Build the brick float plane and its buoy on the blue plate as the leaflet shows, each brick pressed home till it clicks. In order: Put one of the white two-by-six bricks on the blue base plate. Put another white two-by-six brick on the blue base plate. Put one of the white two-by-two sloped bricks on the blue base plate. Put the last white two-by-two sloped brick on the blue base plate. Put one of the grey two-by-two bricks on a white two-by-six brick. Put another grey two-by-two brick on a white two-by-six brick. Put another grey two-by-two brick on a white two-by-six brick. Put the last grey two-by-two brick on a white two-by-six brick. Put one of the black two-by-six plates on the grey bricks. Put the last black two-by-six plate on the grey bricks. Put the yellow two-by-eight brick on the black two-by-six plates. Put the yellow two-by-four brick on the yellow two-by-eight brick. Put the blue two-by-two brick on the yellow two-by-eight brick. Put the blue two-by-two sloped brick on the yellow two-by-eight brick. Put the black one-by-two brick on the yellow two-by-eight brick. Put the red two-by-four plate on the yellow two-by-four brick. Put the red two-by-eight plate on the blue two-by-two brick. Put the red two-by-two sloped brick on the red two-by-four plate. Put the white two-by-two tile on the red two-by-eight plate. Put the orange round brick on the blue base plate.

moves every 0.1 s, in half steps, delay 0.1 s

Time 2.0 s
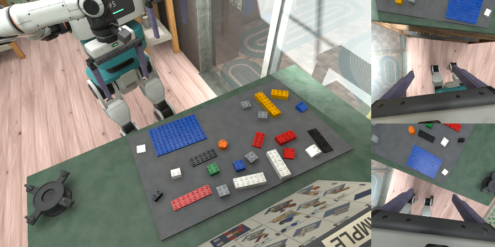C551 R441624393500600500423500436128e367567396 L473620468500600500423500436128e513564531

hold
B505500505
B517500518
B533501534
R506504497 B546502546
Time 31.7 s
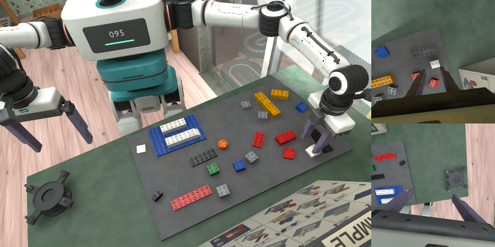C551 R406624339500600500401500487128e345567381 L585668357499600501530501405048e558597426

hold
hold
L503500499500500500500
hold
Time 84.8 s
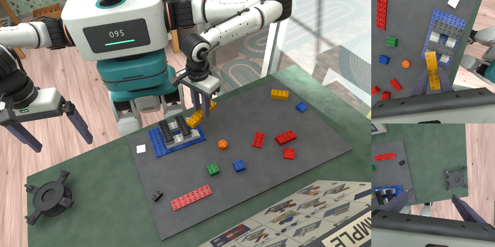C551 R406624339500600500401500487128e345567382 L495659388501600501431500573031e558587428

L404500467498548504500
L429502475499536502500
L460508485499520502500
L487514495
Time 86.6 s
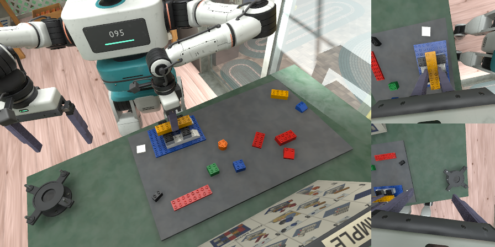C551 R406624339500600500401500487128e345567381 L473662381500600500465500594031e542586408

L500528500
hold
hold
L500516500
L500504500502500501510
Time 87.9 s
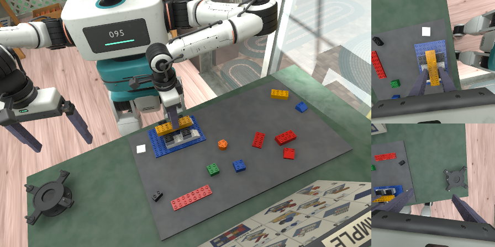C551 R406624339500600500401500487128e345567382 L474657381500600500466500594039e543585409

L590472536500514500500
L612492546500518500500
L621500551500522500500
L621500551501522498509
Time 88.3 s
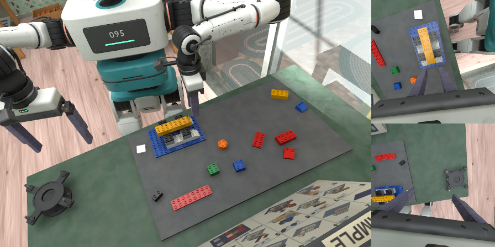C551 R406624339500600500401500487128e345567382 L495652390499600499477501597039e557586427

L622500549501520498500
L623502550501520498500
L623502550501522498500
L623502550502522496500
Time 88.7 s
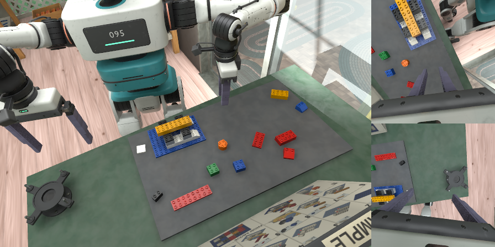C551 R406624339500600500401500487128e345567382 L521652400499600499493501600044e567596457

L623502550502520496500
L623504550501520498500e483538589
L623518550501522498500e479540575
L624536548502522496500e479532564
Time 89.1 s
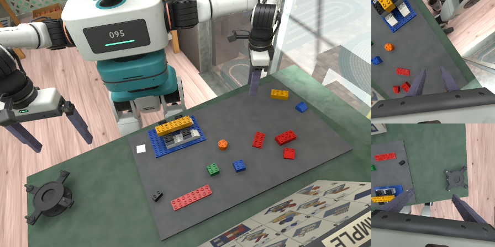C551 R406624339500600500401500487128e345567382 L548653411498600499509501600048e565605480

L622558547500520496500e476524560
L616572546499518497500e478518547
L590560536499516497500e484510532
L560540524500510496500e492506514
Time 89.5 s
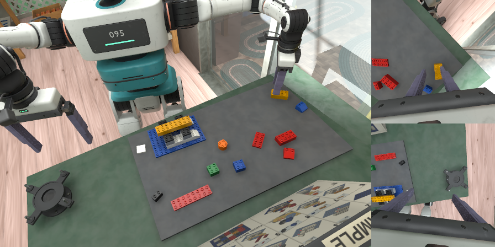C551 R406624339500600500401500487128e345567382 L573665421498600500524501597048e560611493

L530520512e497502505
hold
L503500499
L501500498500502500500
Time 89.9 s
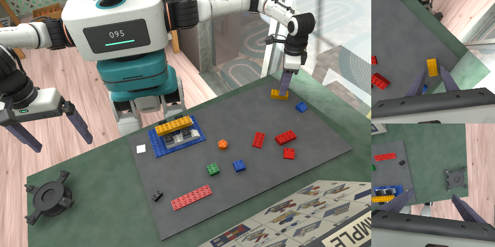C551 R406624339500600500401500487128e345567382 L578669423500600500527500596048e559612495

L500500500
hold
L500502500
L499516497
L499530497
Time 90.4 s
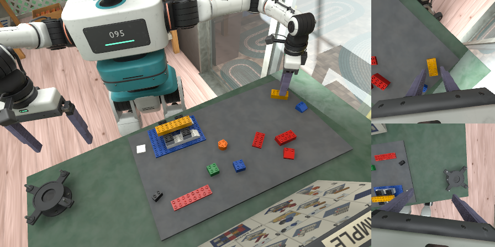C551 R406624339500600500401500487128e345567382 L578669423500600500528500596048e559612495

L501530498
L500522500
L500512500
L500504500500498500460
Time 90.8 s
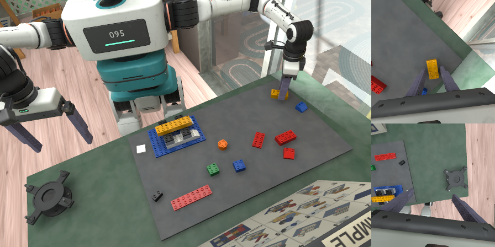C551 R406624339500600500401500487128e345567382 L578675423500600500528500596048e559611495

L500502500500500500460
L500500500500500500460
L500500500
L500500500500500500463
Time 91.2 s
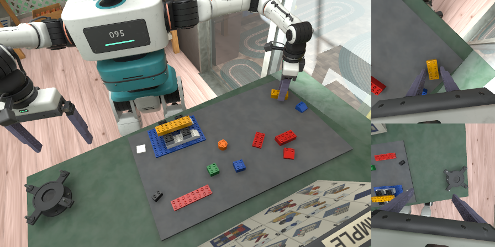C551 R406624339500600500401500487128e345567382 L578675423500600500527500596038e559611495

hold
L498498499
L483482493500498500500
L460458485500494500500
L430430470500488500500e511498476
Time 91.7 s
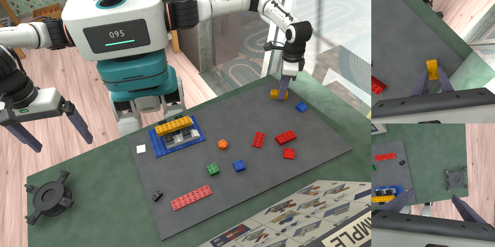C551 R406624339500600500401500487128e345567382 L577674422500600500527500596031e559611495

L403412460500484500500e518494460
L390422455502484501500e525480443
L384444454501482503500e525470434
L382472453501482503500e523470426
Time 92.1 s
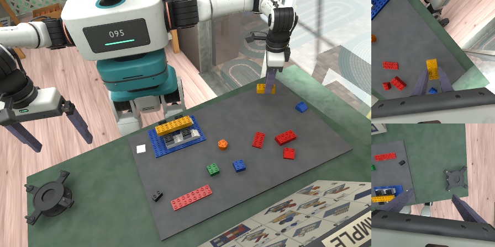C551 R406624339500600500401500487128e345567382 L558657415501600499516500599031e562609487

L383490451501482503500
L383500451501482503500
L382500453499482502500
L382500453499482502500
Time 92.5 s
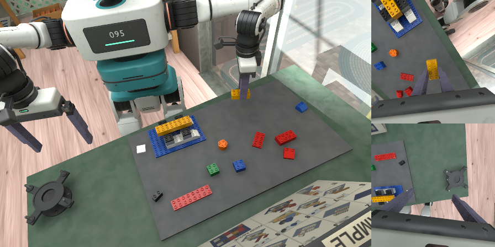C551 R406624339500600500401500487128e345567382 L532654405501600500503500600031e567601469

L382500453500482504500e486452380
L381502450500482504500e473448375
L381500450499480502500e460452373
L382500453499480502500e444462373
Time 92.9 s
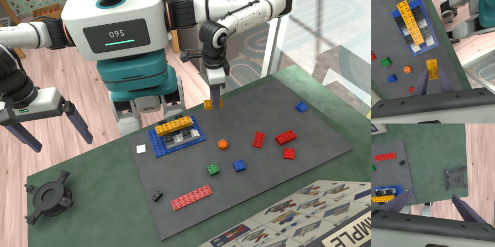C551 R406624339500600500401500487128e345567382 L507654395501600500489500599031e564591443

L382500453499482502500e435466382
L381500450498482504500e421466390
L383500451498482504500
L395500458499484502500
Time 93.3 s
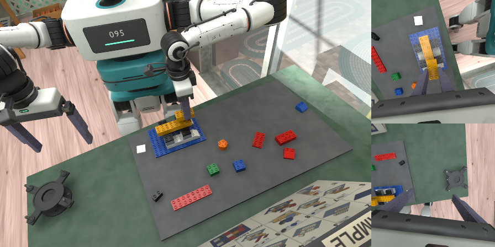C551 R406624339500600500401500487128e345567382 L482654385501600500475500597031e549583416

L414504466499486502500
L446510477
L476514489
L495510497499498502500
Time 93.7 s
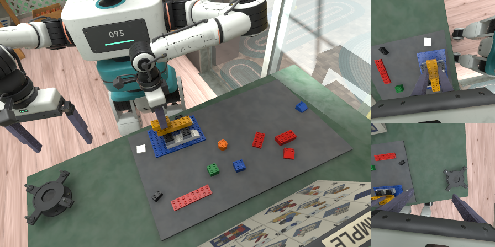C551 R406624339500600500401500487128e345567382 L464655378501600500466500594031e534581402

hold
hold
L498500499
hold
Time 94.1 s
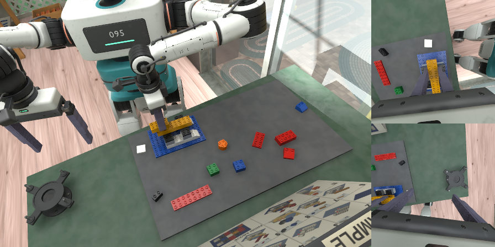C551 R406624339500600500401500487128e345567382 L463656377500600500465500594031e534581402

L500506500
L500512500
L499510497
hold
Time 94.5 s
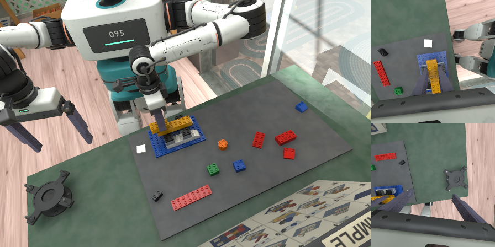C551 R406624339500600500401500487128e345567382 L463657377500600500465500594031e533582402

hold
L500504500
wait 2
L500518500
L500530500
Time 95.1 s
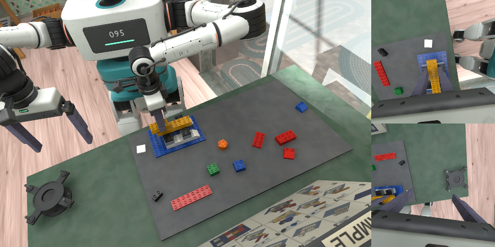C551 R406624339500600500401500487128e345567382 L463657377500600500465500594031e533582401

L500528500
hold
hold
hold
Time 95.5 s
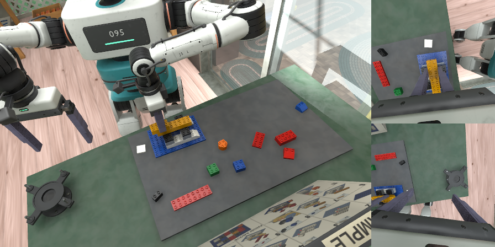C551 R406623339500600500401500487128e345567381 L463658377500600499465501594031e533583401

hold
L500514500
L500502500502500501510e501494503
L500500500502500501508
hold
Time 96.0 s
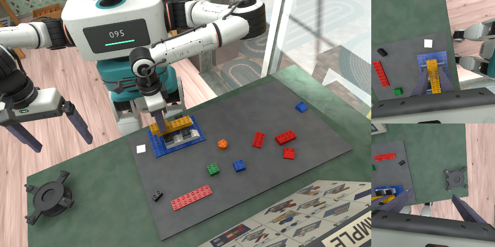C551 R406624339500600500401500487128e345567382 L463658377500600500465500594031e533582402

hold
hold
hold
L500496500
L500482500
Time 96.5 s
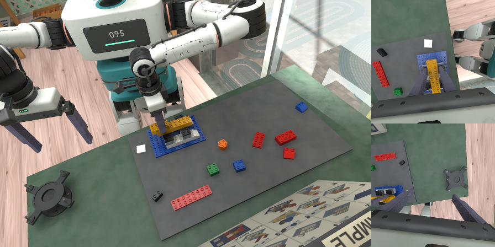C551 R406624339500600500401500487128e345567382 L463658377500600500465500594039e533582402

L500466500
L504466497
L513478493
L538490480500502500500
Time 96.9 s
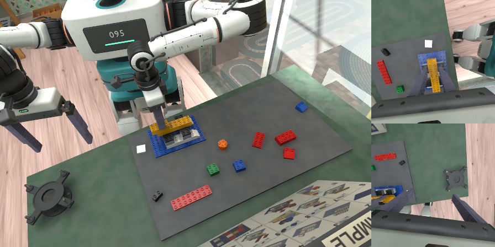C551 R406624339500600500401500487128e345567382 L463652377500600500465500594039e534580403

L567496466500504500500
L593500456500504500500
L609502448500504500509e547514542
L613502444498504499500e540514538
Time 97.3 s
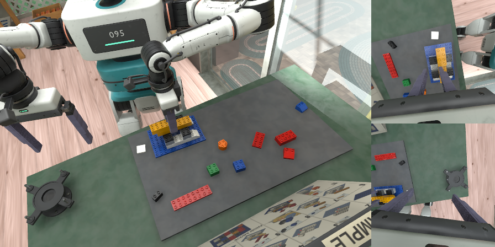C551 R406624339500600500401500487128e345567382 L476651370499600500467500594039e541582408

L614506442498504499500e533516532
L613524444499504497500e527520526
L613544444499504497500e519528515
L612562443498504499500e514536508
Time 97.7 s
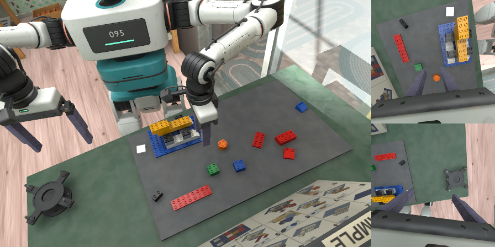C551 R406624339500600500401500487128e345567382 L501653358499600500470500595048e549586416

L607572447498504499500e508534502
L581562460
L551538473498502499500
L524518486
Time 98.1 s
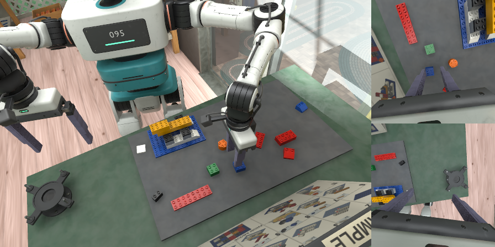C551 R406624339500600500401500487128e345567382 L523666347499600501473499596048e551593416

hold
hold
hold
hold
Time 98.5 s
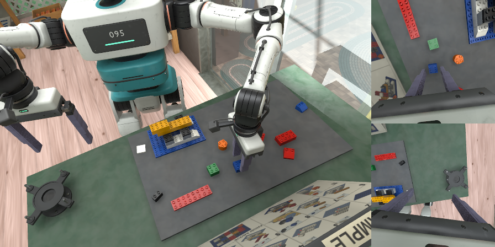C551 R406624339500600500401500487128e345567382 L526669345499600500473500596048e551594416

hold
L498516499
L498532499
L500532500
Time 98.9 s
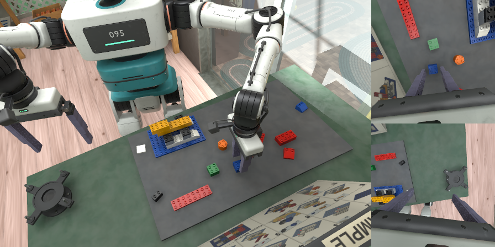C551 R406624339500600500401500487128e345567382 L526671345500600500473500596048e551595416

L500522500
L500512500
L500506500500502500460
L500502500500502500460
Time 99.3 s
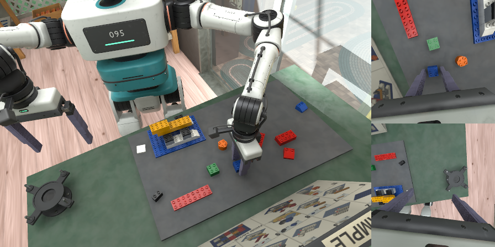C551 R406624339500600500401500487128e345567382 L526675345500600500473500596048e551597415

L500500500500500500460
hold
L500500500500500500467
hold
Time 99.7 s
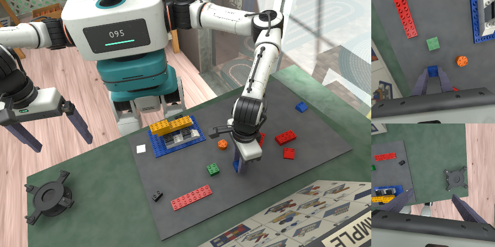C551 R406624339500600500401500487128e345567382 L526675345500600500474500597031e551597415

L497496501
L484482509
L467460523500498500500
L439432540500496500500e506462515
L416412557500496500500
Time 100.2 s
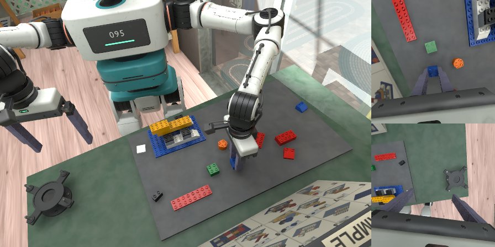C551 R406624339500600500401500487128e345567382 L523671347500600500473500596031e552595416

L403420568503496499500
L400442570504494500500
L398470569504494502500
L396492568502496501500
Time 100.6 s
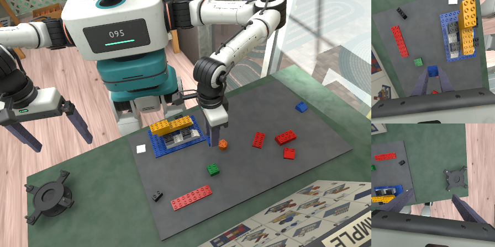C551 R406624339500600500401500487128e345567382 L503655361501600499470501595031e552587418

L396500568502496501500e474480472
L401500567502496501500e469478469
L420500554501496503500e470484472
L442502539
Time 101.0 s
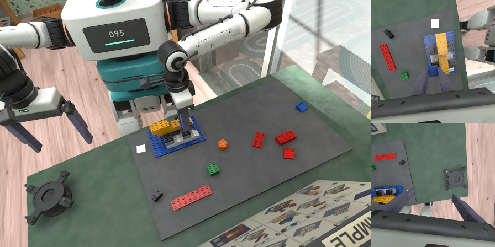C551 R406624339500600500401500487128e345567381 L481654376501600499467501594031e546583413

L469508519
L489516508502498501500
hold
hold
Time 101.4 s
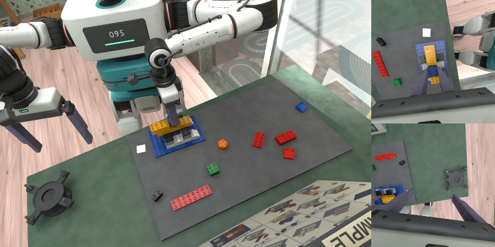C551 R406624339500600500401500487128e345567382 L473655381500600500465500594031e543582409

hold
L496506498500502500500
L496512495
L496510498
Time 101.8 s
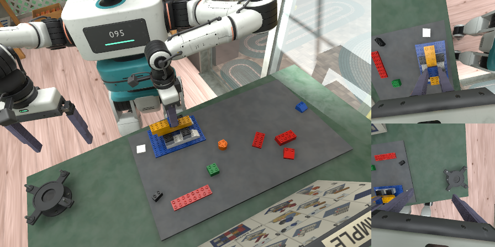C551 R406624339500600500401500487128e345567382 L473657381500600500466500594031e543583409

hold
hold
L500514500
L500524500
L500522500
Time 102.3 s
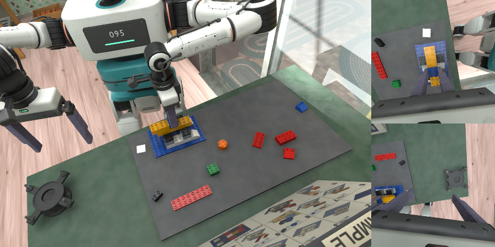C551 R406624339500600500401500487128e345567382 L473658381500600500466500594031e542583408

hold
hold
L500510500
L500502500500500500510
L500500500500500500508
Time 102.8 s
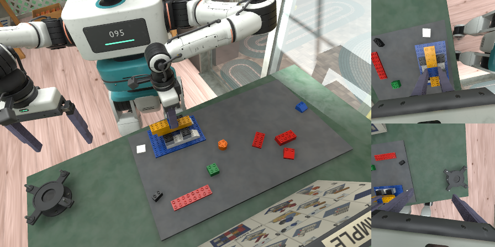C551 R406624339500600500401500487128e345567381 L473658381500600500466500594031e542584408

hold
hold
hold
hold
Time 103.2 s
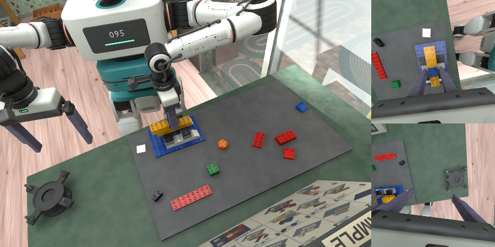C551 R406624339500600500401500487128e345567382 L473658381500600500466500594041e542584408

L500496500
L500480500
L502464501
L512466502500496500500
